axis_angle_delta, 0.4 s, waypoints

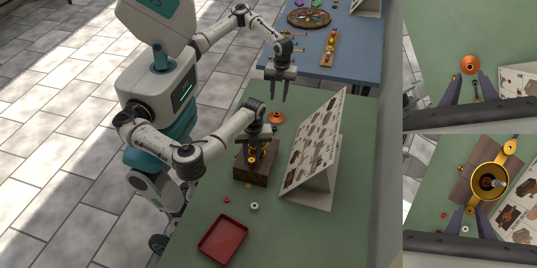R 432 -71 130, 0 0 -100, 92 39 0, 32. L 435 323 128, 0 0 -100, 100 2 0, 43. Base. Camera 650 -856 1093, -33 62 -71, 92 39 -8

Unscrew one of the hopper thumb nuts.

right rotation: 0.00 0.00 -1.00 55.2
left position: 0.1 0.0 -0.1; rotation: 0.62 -0.49 -0.60 0.6
base: 0.0 0.0 0.0
